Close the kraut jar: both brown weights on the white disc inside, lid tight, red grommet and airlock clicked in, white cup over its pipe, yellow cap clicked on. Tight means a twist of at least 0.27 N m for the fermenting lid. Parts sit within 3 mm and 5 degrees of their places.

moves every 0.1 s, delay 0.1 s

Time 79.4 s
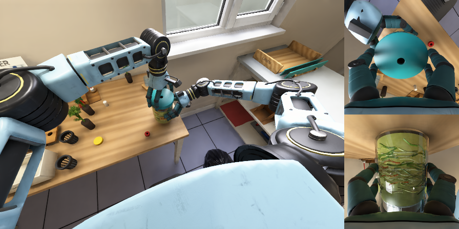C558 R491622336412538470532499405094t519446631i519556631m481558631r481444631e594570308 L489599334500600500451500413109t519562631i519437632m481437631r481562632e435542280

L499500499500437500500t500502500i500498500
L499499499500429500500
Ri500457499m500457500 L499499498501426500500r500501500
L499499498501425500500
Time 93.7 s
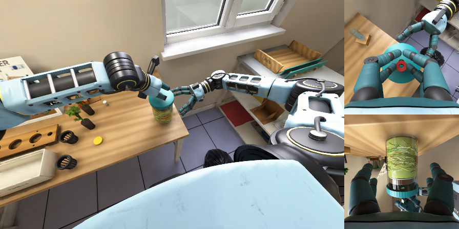C558 R508616341412538470531499405112t519434631i519566631m481566631r481434631e602565303 L490590336531580551585500448001t518509628i519492627m481482631r481517631e407546270

L502507504494500504500e515496509
L501506501495500504500
L501504501497500502500
L500502500500500500500
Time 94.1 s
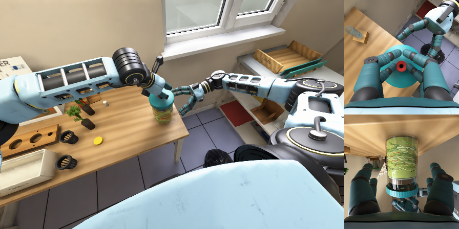C558 R508616341412538470531499405112t519434631i519566631m481566631r481434631e601565303 L491593338528584546585500448001t518509628i519492627m481482631r481517631e410545272

L500501499503500498500
L498500498507500495500
L498500496510500494500
L497500496511500494500
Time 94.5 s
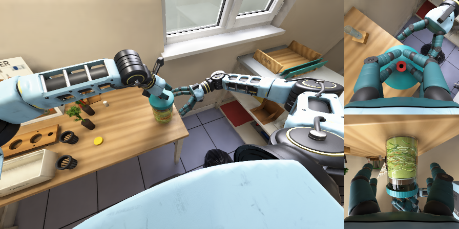C558 R508616341412538470531499405112t519434631i519566631m481566631r481434631e601565303 L491593338530582549585500448001t518509628i519492627m481482631r481517631e408547270

L498501496510500494500
L498501496
L499501497
hold
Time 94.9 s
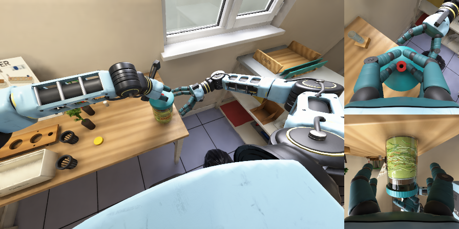C558 R508616342412538470531499405112t519434631i519566631m481566631r481434631e601565303 L490593337535574557585500448001t518509628i519492627m481482631r481517631e404549268

hold
L499499499
hold
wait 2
L500500498
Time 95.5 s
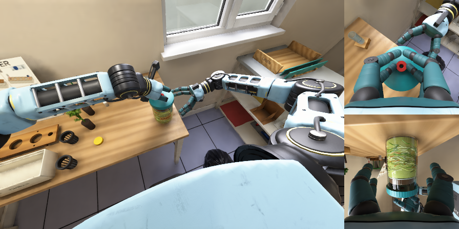C558 R508616341412538470531499405112t519434631i519566631m481566631r481434631e601565303 L490593337535574557585500448001t518509628i519492627m481482631r481518631e404549268

L500501498t500503500i500497501m500508497r500492497
L500501498501501501500t500510502i500489503m500500499r500500499
Lt500515502i500483504m500493500r500507500
Lt500514502i500485503m500492500r500509500
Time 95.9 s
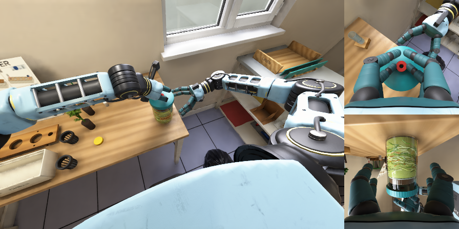C558 R508616341412538470531499405112t519434631i519566631m481566631r481434631e601565303 L490593337535574557585500448012t518515630i519487629m481481630r481518630e404549268

L499501499500500500500t500508501m500492501r500509501
Lm500493501r500509502
Lr500508501
L500497499m500495501r500508501
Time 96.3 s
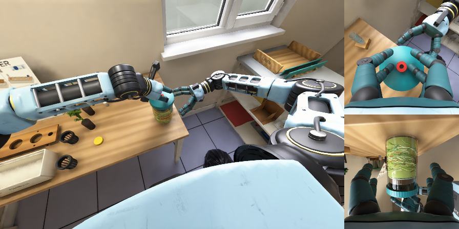C558 R508616342412538470531499405112t519434631i519566631m481566631r481434631e601565303 L490593337535574557585501447034t518526631i519475631m481475631r481523630e404549268

L500492499500499499500i500499500
L500487499r500506501
L500484498m500501500r500499500
L500487498m500503500r500496500
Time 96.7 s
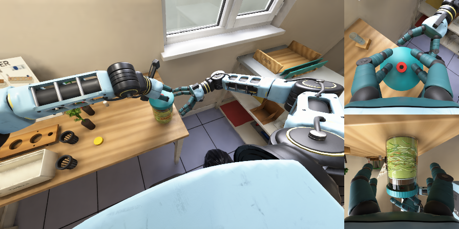C558 R508616341412538470531499405112t519434631i519566631m481566631r481434631e601565303 L490590337535574557585500448035t518526631i519474631m481471632r481531631e404547268

L500491498
hold
L499498499
hold
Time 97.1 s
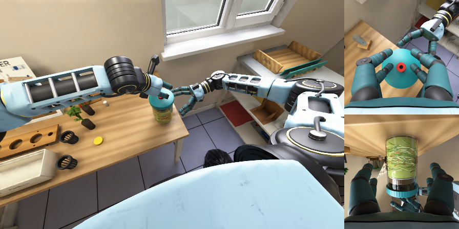C558 R508616341412538470531499405112t519434631i519566631m481566631r481434631e601565303 L490588337535574557586500448035t518526631i519474631m481474632r481527631e404547268

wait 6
L498500495t500495500i500505500m500506500r500495500
L497500493
Lt500495500m500506500r500495500
L498501496t500495500i500504500m500506500r500495500
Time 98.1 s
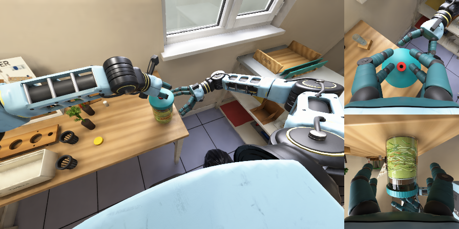C558 R508616341412538470531499405112t519434631i519566631m481566631r481434631e601565303 L490588336535574557585500448027t518521631i519478631m481478632r481523631e403547267

L499504498t500495500i500504500m500506500r500495500
L499507499t500495500i500504500m500506500r500495500
L500508499t500495500i500504500m500506500r500495500
L500508499t500495500i500504500m500506500r500495500
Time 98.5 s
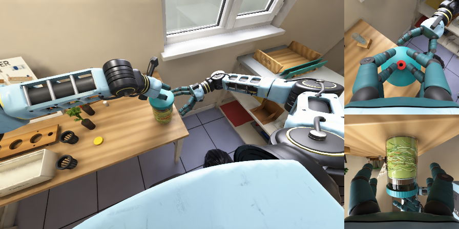C558 R508616341412538470531499405112t519434631i519566631m481566631r481434631e601565303 L490589336535574557585500448017t518516631i519482631m481485632r481518631e403548267

L500506498t500495500i500504500r500495500
L499505498t500496500i500504500r500495500
Li500504500r500496500
Li500504500
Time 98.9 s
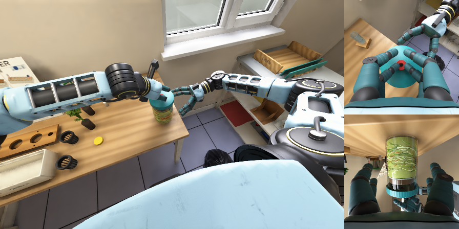C558 R508616341412538470531499405112t519434631i519566631m481566631r481434631e602565303 L490591336535574558585500448007t518510631i519486631m481488632r481513631e403548267

L499501499499500500500t500498499i500503499m500507498r500495498
L499499498t501500500i500502500m500503499r500498499
L499496498t500501500r500498500
L500494498t500501501m500503499
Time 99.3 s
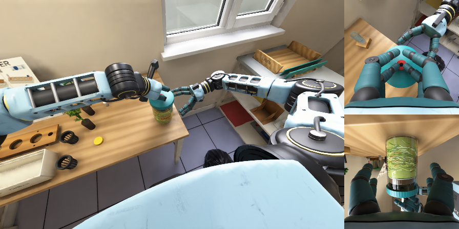C558 R508616341412538470532499405112t519434631i519566631m481566631r481434631e601565303 L490591336535574557585500448003t519509631i519490631m481488632r481511631e403548267

L500491498
L500489498
Lm500501500
L499495499
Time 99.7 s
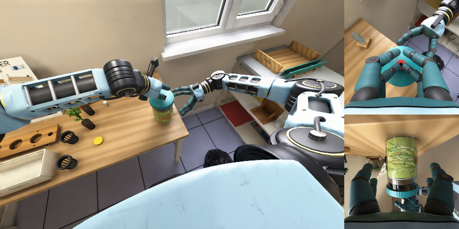C558 R508616341412538470531499405112t519434631i519566631m481566631r481434631e601565303 L490588336535574557585500448004t519510632i519490631m481491631r481509631e403547267

Lm500499500r500501500
hold
hold
R506496509507499501500t500506500i500494500m500494500r500506500 L493495494
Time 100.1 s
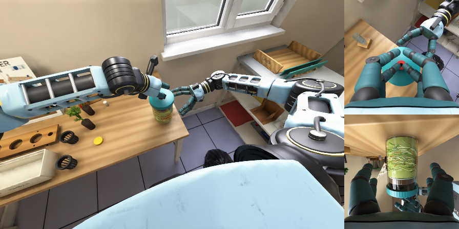C558 R508616341412538470532499405112t519434631i519566631m481566631r481434631e601565303 L490588336535574557585499448004t519510632i519490631m481490631r481510631e403547267

R514492521515499502500t500512500i500488500m500488500r500512500 L485491490
R523487537527498503500t500512500m500488500 L472490483
R527484547536497503500t500511499i500490499m500489499r500510499 L462491477
R519484554546495502500t500511500i500490500m500489500r500510500 L451493470
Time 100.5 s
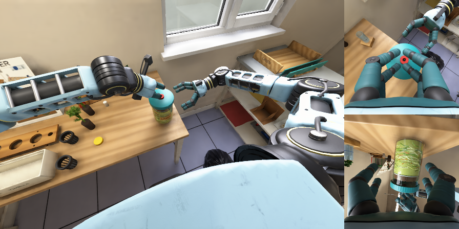C558 R514613352412541478533523409091t519447631i519554631m481554631r481446632e602564303 L482585332535574557585500448004t519510632i519490631m481490631r481510631e397546262

R507485556552493500500t500512500i500489500m500489500r500511500 L444493467
R490488552555491498500t500513500i500489500m500488500r500511500 L442494466e460498443
R478490548555490495500t500511500i500489500m500488500r500511500 L444494467
R470492542555489491500t500505500i500490500m500490500r500510500 L451495471
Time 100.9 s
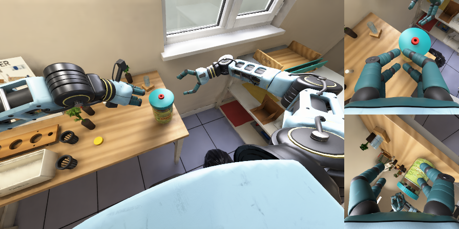C558 R514609370413550497542569441064t519462631i519542631m481541631r481458631e598565306 L464583321535574558586500448003t519510632i519490631m481490631r481510631e384545244

R467494538554488488500t500503500i500496500m500495500r500504500 L460495475
R464494534554487485500i500496500m500497500r500504500e477495519 L474497484
R461495532553485482500t500505499i500495499m500494499r500505499e474494519 L487498491
R456495529551483478500t500501500i500498500m500499500r500502500
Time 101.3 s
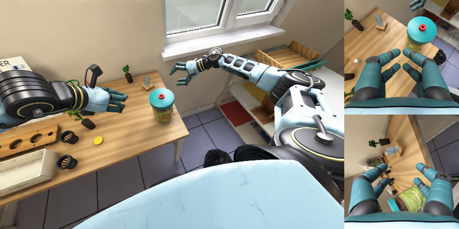C558 R502608384422559519561579503052t519467631i519535631m481534631r481465631e591564312 L454582315535574557586500448003t519510632i519490631m481490631r481510631e379546232

R452496525548482475500i500499500
R444495521546480473500
R437495518543479471500
R429495514539478469500
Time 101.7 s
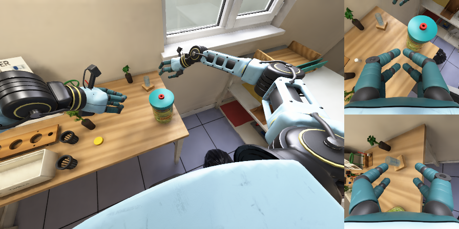C558 R487608391433567533573550547053t519466631i519535631m481535631r481465631e578562319 L454582315535574557586500448003t519510632i519490631m481490631r481510631e379546232

R425496509534479470500
R429496504527482474500
R440496501521486480500
R462497499513492487500
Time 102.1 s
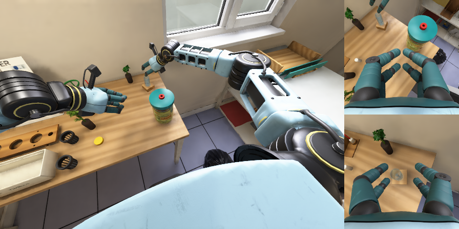C558 R463607395447573543567505574053t519465631i519535631m481535631r481465631e555558324 L454582315535574557586499448003t519510632i519490631m481490631r481510631e379546232

R481498498
hold
hold
hold
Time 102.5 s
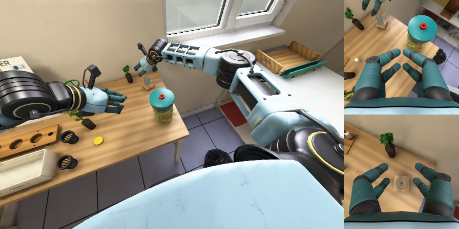C558 R459607395449573545566500575053t519465631i519535631m481535631r481465631e549557324 L454582315535574557585499448003t519510632i519490631m481490631r481510631e379546232

hold
L500500499
hold
L501500499
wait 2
R503508497
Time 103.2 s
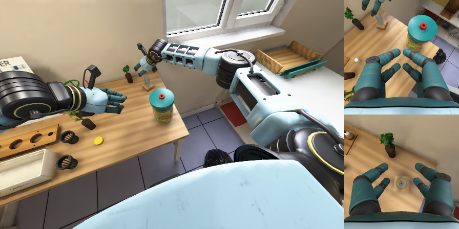C558 R459607394449573545566500575053t519465631i519535631m481535631r481465631e549557324 L454582315535574557585499448003t519510632i519490631m481490631r481510631e379546232

R504517495
R504522495
R503521497
R502518498
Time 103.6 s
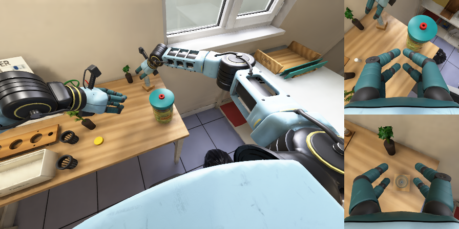C558 R460613394449573545566500575053t519465631i519535631m481535631r481465631e549559324 L454582315535574557585499448003t519510632i519490631m481490631r481510631e379546232

R501515499
R501510499
R501506498
hold
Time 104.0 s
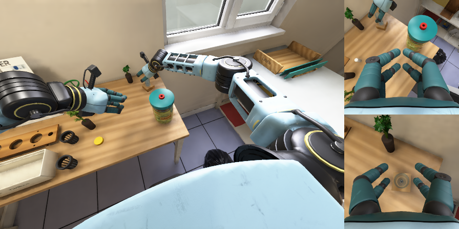C558 R460617394449573545566500575053t519465631i519535631m481535631r481465631e549561323 L454582315535574557585499448003t519510632i519490631m481490631r481510631e379546232

hold
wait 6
Rt500512500i500488500m500488500r500512500
R501499499499500501500
Rt500512500i500488500m500488500r500512500
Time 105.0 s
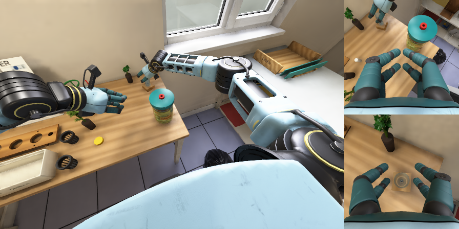C558 R460617393449573545566500575043t519471631i519530632m481530631r481469632e549561323 L454582315535574557585499448003t519510632i519490631m481490631r481510631e379546232

Rt500511500i500487500m500488500r500513500
Rt500504499i500493498m500493498r500507498
Rt500506497i500488495m500486495r500514495
Rt500509495i500484492m500478491r500522490
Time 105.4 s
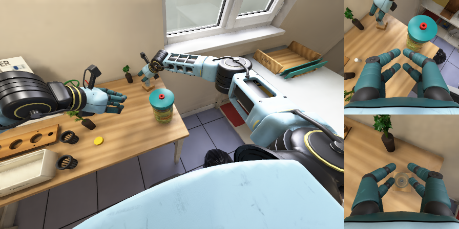C558 R460617394448573545566501575019t519482631i519518631m481523632r481477632e549562323 L454582315535574557585499448003t519510632i519490631m481490631r481510631e379546232

Rt500510496i500484493m500477491r500523490
Ri500490496m500478491
Rt500502499i500496498
Ri500499499
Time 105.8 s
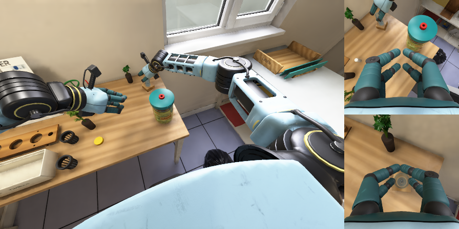C558 R460617394448573545566501575000t519490626i519504624m481522631r481478631e549562323 L454582315535574557585499448003t519510632i519490631m481490631r481510631e379546232

hold
Rt500501500i500499500
hold
hold
Ri500498499
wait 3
R501488498
R501475498
R502459495500498500500
R503449491500496500500
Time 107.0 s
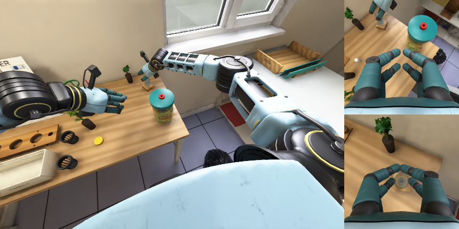C558 R460613393448573545566501575000t519490627i519504625m481522631r481478631e551559324 L454582315535574557585499448003t519510632i519490631m481490631r481510631e379546232

R506439483500493500500
R508434475500489500500
R512436463500486500500
R515442453500483500500e535476497
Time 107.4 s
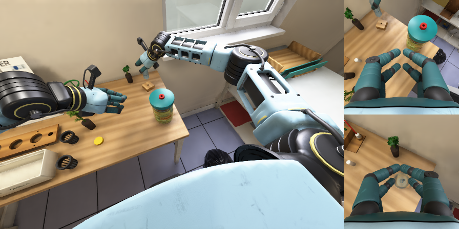C558 R462594388445573541560501580000t519490627i519504625m481522631r481478631e559551324 L454582315535574557585499448003t519510632i519490631m481490631r481510631e379546232

R517451443500481499500
R519460437500480499500
R520468432499480499500
R520474430499481500500
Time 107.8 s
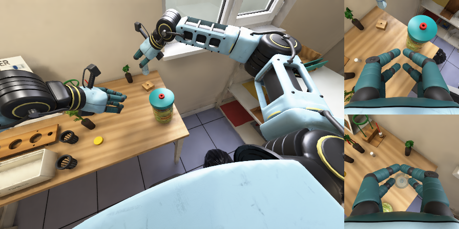C558 R467577370438573530542499591000t519490627i519504625m481522631r481478631e573544322 L454581315535574557585499448003t519510632i519490631m481490631r481510631e379546232

R520480430499483500500
R519486433499486499500
R517491441499489499500
R514495450499492499500
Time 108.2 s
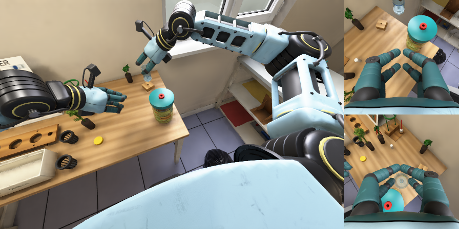C558 R474571345434573518525499597000t519490627i519504625m481522631r481478631e584544318 L454581315535574557585499448003t519510632i519490631m481490631r481510631e379546232

R509498467499494500500
hold
hold
hold
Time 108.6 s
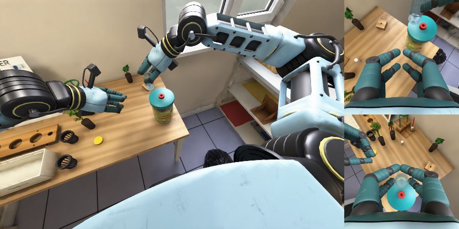C558 R476570337433573514520499598000t519490627i519504625m481522631r481478631e587544316 L454581315535574557585499448003t519510632i519490631m481490631r481510631e379546232

hold
hold
hold
hold
hold
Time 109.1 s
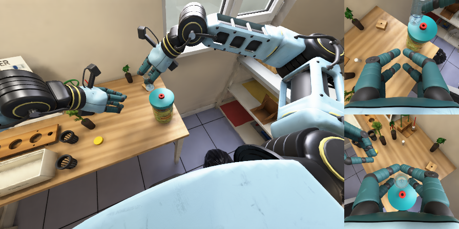C558 R476570337433573513520500598000t519490627i519504625m481522631r481478631e587544316 L454581315535574557585499448003t519510632i519490631m481490631r481510631e379546232

R510501497e509498495
R519503496
R526505495
R526506495500500499500
R522506495
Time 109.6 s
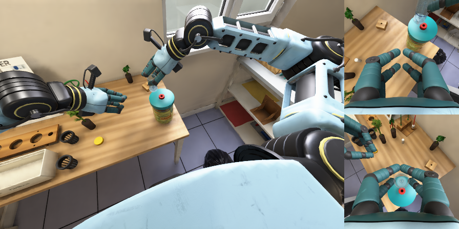C558 R482572336433573514520500598000t519490627i519504625m481522631r481478631e593545312 L454582315535574557585499448003t519510632i519490631m481490631r481510631e379546232

R516506496
R510508498
R505509498
R502510499
